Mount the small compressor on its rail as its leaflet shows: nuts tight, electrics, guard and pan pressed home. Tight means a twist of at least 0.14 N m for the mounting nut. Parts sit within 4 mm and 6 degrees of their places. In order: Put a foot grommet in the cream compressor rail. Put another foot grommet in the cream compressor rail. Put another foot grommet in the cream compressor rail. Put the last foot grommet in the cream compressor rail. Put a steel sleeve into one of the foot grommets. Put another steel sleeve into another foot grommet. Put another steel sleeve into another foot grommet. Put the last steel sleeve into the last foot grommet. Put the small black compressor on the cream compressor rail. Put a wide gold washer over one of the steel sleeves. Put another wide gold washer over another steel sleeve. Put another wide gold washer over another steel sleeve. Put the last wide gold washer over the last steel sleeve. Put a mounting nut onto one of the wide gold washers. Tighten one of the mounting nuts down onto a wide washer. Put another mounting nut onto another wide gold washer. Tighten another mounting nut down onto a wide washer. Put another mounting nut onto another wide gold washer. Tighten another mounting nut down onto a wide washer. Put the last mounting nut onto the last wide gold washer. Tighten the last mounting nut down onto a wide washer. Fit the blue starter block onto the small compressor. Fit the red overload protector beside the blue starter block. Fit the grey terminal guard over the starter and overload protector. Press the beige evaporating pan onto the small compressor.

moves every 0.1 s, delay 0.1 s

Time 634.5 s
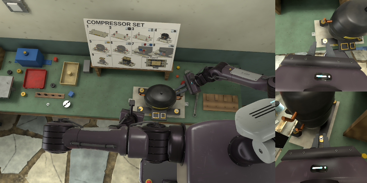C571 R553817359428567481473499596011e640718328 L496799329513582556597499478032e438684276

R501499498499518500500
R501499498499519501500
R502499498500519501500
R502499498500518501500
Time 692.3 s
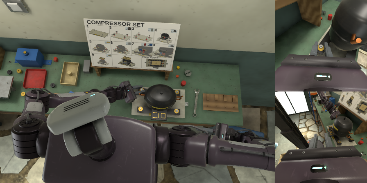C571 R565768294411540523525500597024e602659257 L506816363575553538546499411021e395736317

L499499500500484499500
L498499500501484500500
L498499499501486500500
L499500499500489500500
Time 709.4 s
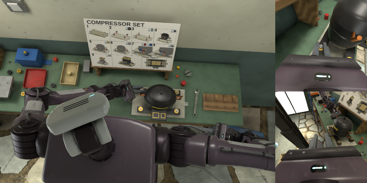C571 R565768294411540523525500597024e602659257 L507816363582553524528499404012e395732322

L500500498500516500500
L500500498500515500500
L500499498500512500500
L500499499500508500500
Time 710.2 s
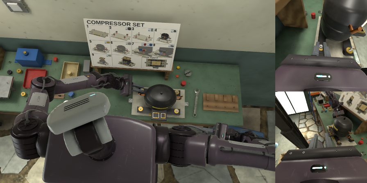C571 R565768294411540523525500597024e602659257 L507816362585553497497499400012e402727330

hold
L501499499
hold
hold
L501499499500500500514
L501499499500500500509
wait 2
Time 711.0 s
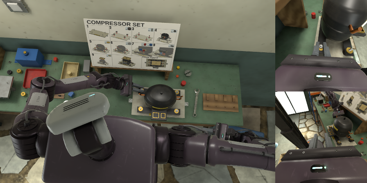C571 R565768294411540523525500597024e602659257 L507816362585553497497499400016e402727330

hold
hold
hold
hold
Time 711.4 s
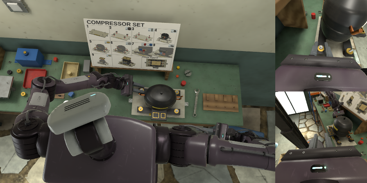C571 R565768294411540523525500597024e602659257 L507816362585553497497499400021e402727330

L498500499500498500500
L499499500500493500500
L499499500501489500500
L499499499501486500500
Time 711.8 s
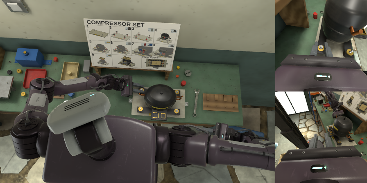C571 R565768294411540523525500597024e602659257 L507816363585553505506500400021e399728327

L499499499500484499500
L499499500500483499500
L499499500500483500500
L499499501500484500500
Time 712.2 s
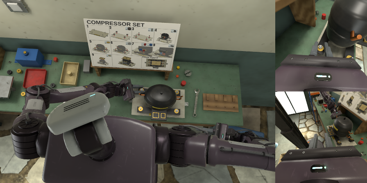C571 R565768294411540523525500597024e602659257 L507816363581553526531499405021e395733321

L499500501500484500500
L499500500501483500500
L499499500501483500500
L499499500500484500500
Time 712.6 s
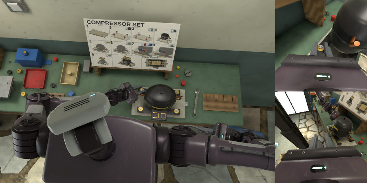C571 R565768294411540523525500597024e602659257 L507816364571553546554500416021e396738314

L498499499500485500500
L498499499500487500500
L498499499500491500500
hold
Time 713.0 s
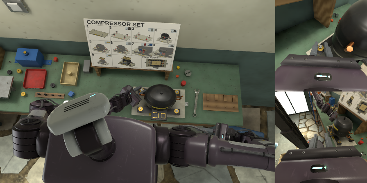C571 R565768294411540523525500597024e602659257 L506816364561553558569499428021e398742309

L499500500
hold
L499499499500500499479
hold
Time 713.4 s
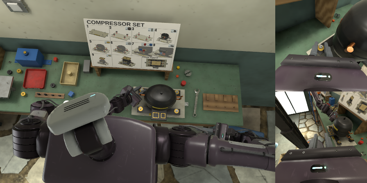C571 R565768294411540523525500597024e602659257 L506816364561553559570499428021e398742309

hold
hold
hold
hold
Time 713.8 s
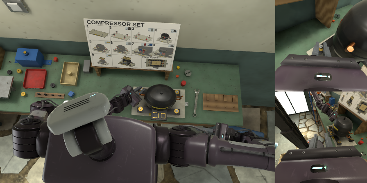C571 R565768294411540523525500597024e602659257 L506816364561553559570499428013e398742309

L500499498500503500500
L501499498500507500500
L501499498500511500500
L501499498500515500500
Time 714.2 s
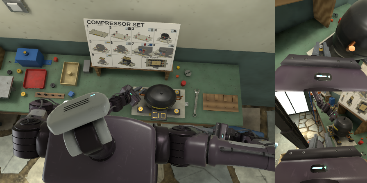C571 R565768294411540523525500597024e602659257 L506816364566553553562499422012e397740312

L501499498500516500500
L501499498501516500500
L501499498501516499500
L501499498500516499500
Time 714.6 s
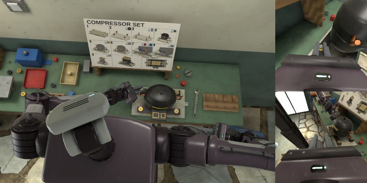C571 R565768294411540523525500597024e602659257 L507816363578553534540499409012e395735318

L501499498500516500500
L501499498500516500500
L501499498500516500500
L501499498501516500500
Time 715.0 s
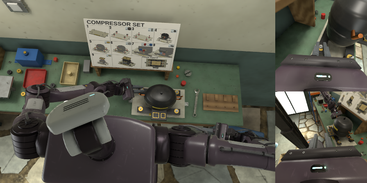C571 R565768294411540523525500597024e602659257 L507816363584553513516499401012e397730325

L501499498501515500500
L501499498500513500500
L501499499500508499500
hold
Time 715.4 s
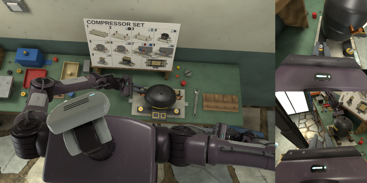C571 R565768294411540523525500597024e602659257 L507816362585553497497499400012e402727329

hold
hold
hold
L501499499501500500515
L501499499501500500509
